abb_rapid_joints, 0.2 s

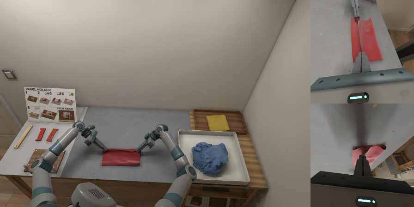R joints 58 28 -49 77 -82 90 -44, 648 -86 47, -22 66 -71, -96 -1 29, 2. L joints 59 37 -53 78 -75 88 -49, 643 157 46, -21 -67 -72, -96 -1 29, 2. Torso joints 639. Base. Camera -171 -236 1349, 71 2 -70, 5 -100 2
T_ROB_R: MoveAbsJ [57.9,28.1,-48.6,77.0,-81.6,90.1,-44.4], vmax, fine, tool0;
T_ROB_R: g_MoveTo 1.9;
T_ROB_L: MoveAbsJ [59.5,36.5,-53.1,77.7,-75.0,88.4,-49.0], vmax, fine, tool0;
T_ROB_L: g_MoveTo 2.0;
Set_torso [638.8];
Set_base [0.0,0.0,0.0];

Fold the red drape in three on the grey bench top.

T_ROB_R: MoveAbsJ [61.1,23.7,-50.4,64.6,-79.1,95.7,-45.7], vmax, fine, tool0;
T_ROB_R: g_MoveTo 0.0;
T_ROB_L: MoveAbsJ [62.4,31.8,-55.1,65.9,-72.8,94.9,-49.8], vmax, fine, tool0;
T_ROB_L: g_MoveTo 0.0;
